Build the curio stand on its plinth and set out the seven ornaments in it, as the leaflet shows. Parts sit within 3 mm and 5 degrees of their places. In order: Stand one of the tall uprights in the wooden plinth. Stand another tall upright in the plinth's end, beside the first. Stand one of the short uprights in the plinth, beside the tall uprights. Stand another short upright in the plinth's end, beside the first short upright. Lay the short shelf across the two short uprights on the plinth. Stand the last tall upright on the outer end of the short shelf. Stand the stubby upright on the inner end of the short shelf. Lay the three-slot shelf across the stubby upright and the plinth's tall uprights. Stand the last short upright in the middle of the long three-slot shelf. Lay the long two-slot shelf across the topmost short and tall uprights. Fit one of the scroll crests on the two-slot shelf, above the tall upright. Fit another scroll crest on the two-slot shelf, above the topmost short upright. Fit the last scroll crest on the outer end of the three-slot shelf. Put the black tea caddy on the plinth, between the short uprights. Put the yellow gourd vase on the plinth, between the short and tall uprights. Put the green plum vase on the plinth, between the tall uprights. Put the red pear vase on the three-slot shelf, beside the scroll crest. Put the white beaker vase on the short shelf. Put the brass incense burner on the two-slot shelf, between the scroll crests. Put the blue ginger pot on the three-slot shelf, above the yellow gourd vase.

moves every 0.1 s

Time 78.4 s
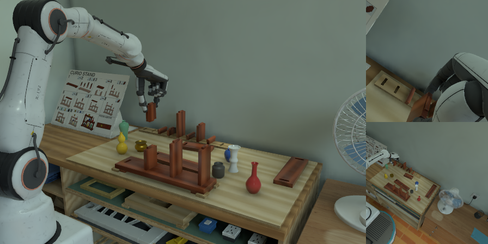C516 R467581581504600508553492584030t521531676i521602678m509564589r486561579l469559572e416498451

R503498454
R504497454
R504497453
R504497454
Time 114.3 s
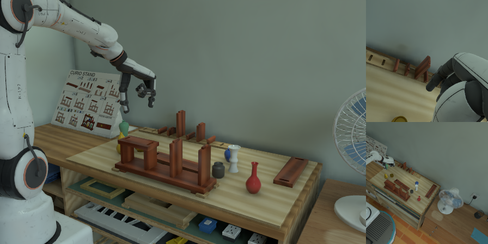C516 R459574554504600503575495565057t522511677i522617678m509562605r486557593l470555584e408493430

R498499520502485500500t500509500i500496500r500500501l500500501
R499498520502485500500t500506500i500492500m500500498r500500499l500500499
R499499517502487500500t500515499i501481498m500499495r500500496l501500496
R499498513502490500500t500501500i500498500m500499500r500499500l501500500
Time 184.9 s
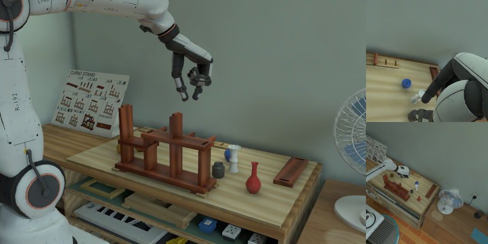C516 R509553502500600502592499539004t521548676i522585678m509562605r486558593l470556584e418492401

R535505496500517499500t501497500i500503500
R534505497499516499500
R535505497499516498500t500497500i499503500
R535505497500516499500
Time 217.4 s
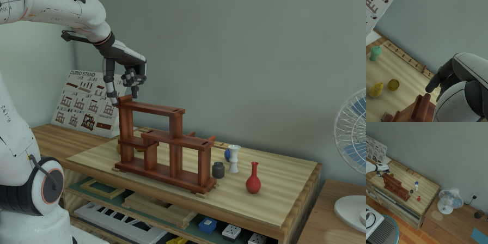C516 R454556510506600506552492585047t522519677i521614678m508562604r486558589l469557582e414497376

Rr499500503l500500502
Rr499500503l500499501
Rm500500501r500500503
Rl501499501
hold
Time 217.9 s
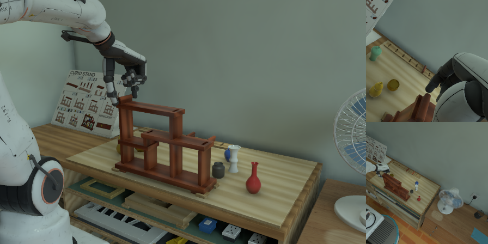C516 R454556510506600506552492585046t521520677i521614678m509562606r486557594l470555584e414497376

R500500499
hold
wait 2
R500494500
R500487500
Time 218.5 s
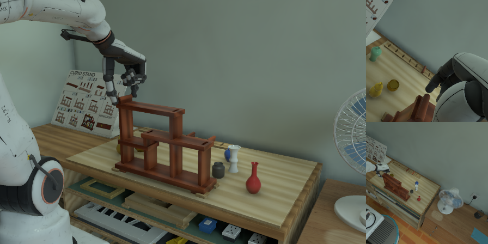C516 R454554510506600506552492585046t521520677i521613678m509562606r486557594l470555585e414497375

R500479501
R501475504
R508476512
R515482520t500501500i500499500
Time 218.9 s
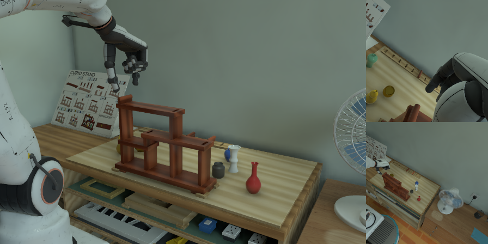C516 R456545514506600506552492585046t521520677i521613678m509562606r486557594l470555585e414496379

R522492528500500501500
R527498534
R530502535501501501500
R529503533
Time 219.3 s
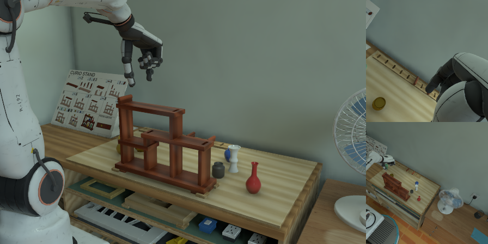C516 R467544528504600505552494585045t522520677i521613678m509562606r486557594l470555585e417493395

R527508532501501500500
R525514531
R523522529
R521527526
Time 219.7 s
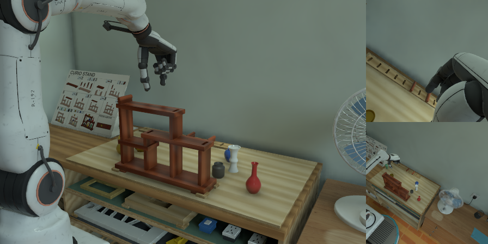C516 R477551542503600504553494585045t522521677i521613678m509562606r486557594l470555585e423493411

R520529525
R521529525
R521530526
R521530526
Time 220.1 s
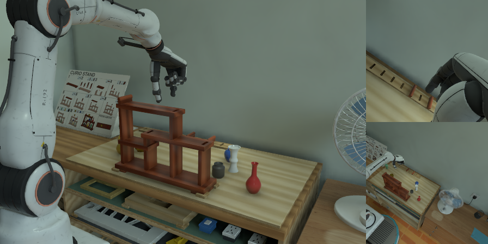C516 R486565553504600504553494585045t522521677i521613678m509562606r486557594l470555585e429495424

R520530527
R521530527
R521529526
R521528526
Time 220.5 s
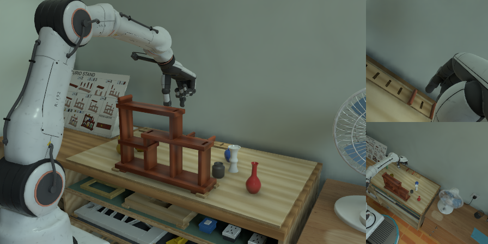C516 R496577565504600505553494585045t522521677i521613678m509562606r486557594l470555585e436500438

R521529526
R521529525
R521530525
R520529524
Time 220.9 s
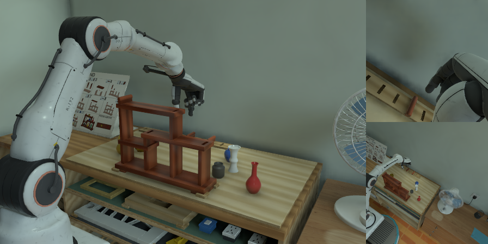C516 R504591577503600504553494585045t522521677i521613678m509562606r486557594l470555585e443509451

R515527518
R510524511
R504518505
R501512502
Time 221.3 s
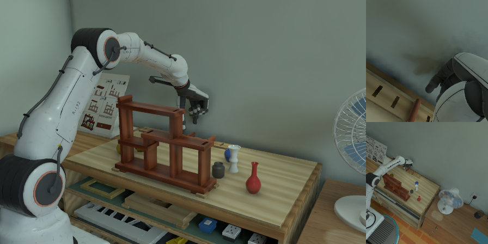C516 R508600582504600505553494585045t522521677i521613678m509562606r486557594l470555585e447515458

hold
R500501499
R500498499501500500500
hold
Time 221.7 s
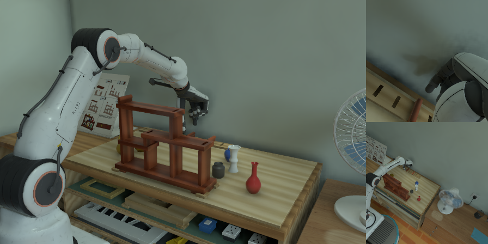C516 R508601582504600506553493585045t522521677i521613678m509562606r486557594l470555585e447515458

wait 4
R499498498
hold
hold
hold
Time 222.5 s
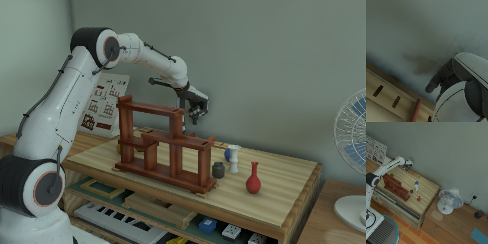C516 R508601582504600506553493585045t522521677i521613678m509562606r486557594l470555585e447515458

R501502500
R502505500t500501500i500499500
R503508501500501500500
R503509501
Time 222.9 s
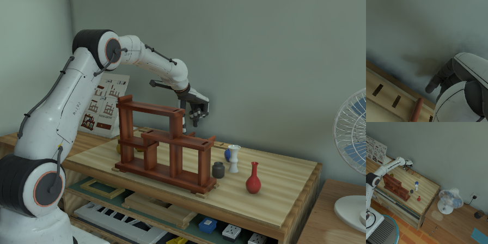C516 R509604582504600506553493584044t522521677i521612678m509562606r486557594l470555585e448516459

R502511500
R501512499
R500511500
R500510500
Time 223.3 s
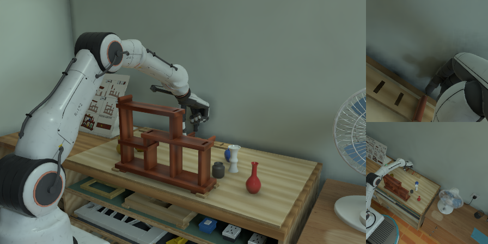C516 R509609583504600506554493584044t522521677i521612678m509562606r486557594l470555585e449518460

R500508498
R500506498
hold
R500501499
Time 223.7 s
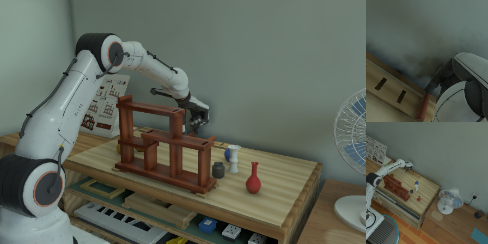C516 R509611583504600506553493584044t522521677i521612678m509562606r486557594l470555585e449518461

hold
hold
Rt500503500i500497500
Rt500505500i500495500
Ri500495500
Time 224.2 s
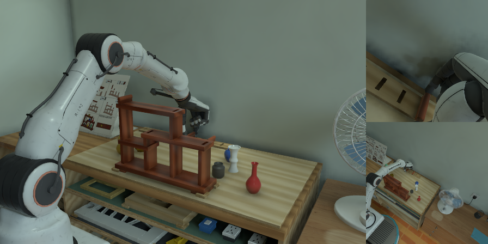C516 R509612583504600506553493584039t522525677i521609678m509562606r486557594l470555585e449518461

Rt500504500i500494500
Rt500504500i500494500
Rt500504500i500494500
Rt500506499i500493499m500500499r500500499
Rt501518497i502481496m500500496r500500496l500501497
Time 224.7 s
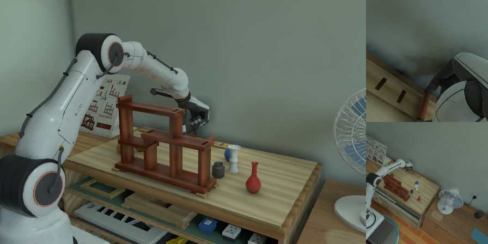C516 R509612583504600506553493584034t521527677i521604678m509562605r486557593l470555584e449518461

Rt502531493i503470492m500499495l501500496
Rt503534492i504467491m500500495r500500496l501501496
Rt503536491i504466491m500500495r500500496l501501496
Rm500500496r500500496
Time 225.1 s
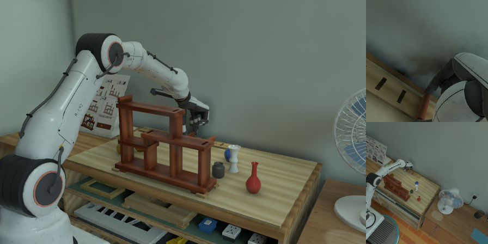C516 R509612583504600506553493584032t521528677i521603678m509562598r486557588l470557579e449518461

Rt503535491m500500496r500501496l500501497
Rm500500496r500501496l500501497
Rm500500496r499501496l500501497
R500498499m501500496r499501496l500501497
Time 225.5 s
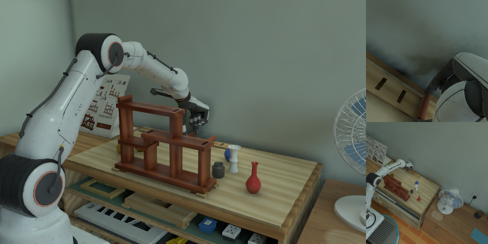C516 R509612583504600506553493584032t521528677i521603678m509561593r486558583l470558575e449518461

R500494499m500501497l500501497
R500488499
R499482498m500502498r500502498
R499477497
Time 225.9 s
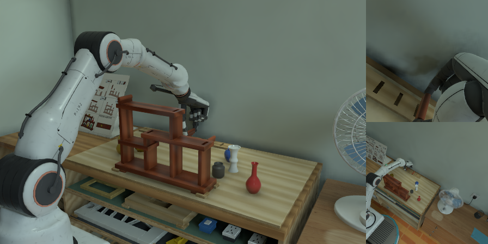C516 R509606582504600506554493584033t521529677i521603678m509563590r486560580l469559573e448517460

R499469496
R500465493
R501463486
R501463478500500501500
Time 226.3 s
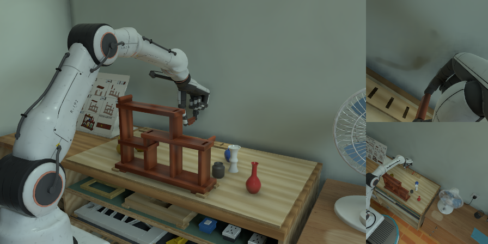C516 R509592578504600506553492584033t521529676i521603678m509564589r486560580l469559572e447513455

R501466471
R501470466
R501471463
R501470463
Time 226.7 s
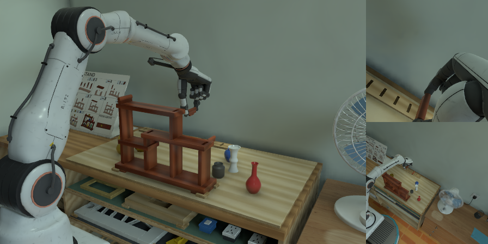C516 R510579564504600507554492584033t521529676i521603678m509564589r486560580l469559572e443504443

R502470463
R503471463
R503471463
R502471464
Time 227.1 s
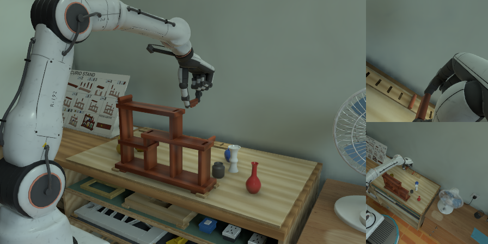C516 R511566549504600507554492584033t521529676i521603678m509564589r486560580l469559572e438498430

R502470463
R502472464
R501473463
R499474461
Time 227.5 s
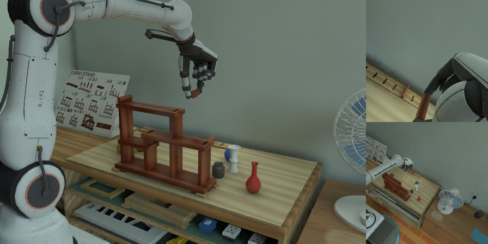C516 R511554533504600507554492584033t521529676i521603678m509564589r486560580l469559572e432494419

R495479460
R492484460
R489490458
R486493457
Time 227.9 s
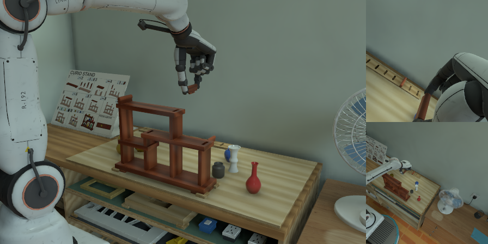C516 R508548516504600507554492584033t521529676i521603678m509564589r486560580l469559572e423492407

R485495457
R485495458
R485495457
R486495456
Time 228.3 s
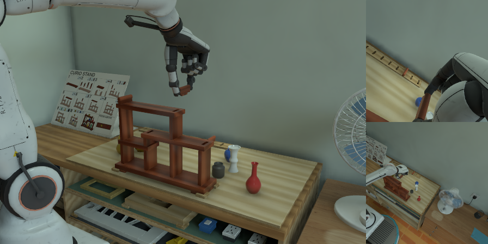C516 R501546497504600508554491584033t521529676i521603678m509564589r486560580l469559572e410493395

R486496458
R487500462
R490509472
R494517485
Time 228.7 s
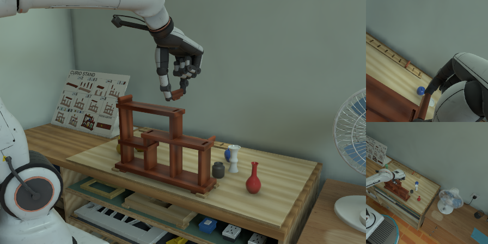C516 R496548483504600508554491584033t521529676i521603678m509564589r486560580l469559572e398497388

R497518493
R499512498
R500506499t502535491r499501499
hold
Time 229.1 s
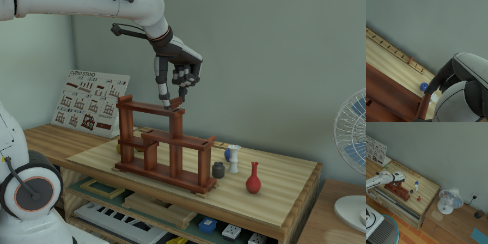C516 R496552482504600507554493584033t521529676i521603678m509564589r486561580l469559572e397497387

hold
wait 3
R500500501
hold
R501500500
